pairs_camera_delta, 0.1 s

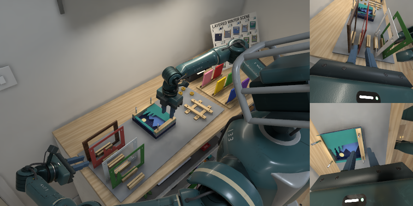R 59 45 1066, -3 73 69, 75 47 -46, 34. L -274 224 900, 60 -7 80, 71 50 -49, 24. Base. Camera 1694, 3 -72 -69

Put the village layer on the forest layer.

R: position x=+13 y=-9 z=+6 rotation rx=+0.2 ry=-5.4 rz=-5.2 | L: position x=+0 y=+0 z=+0
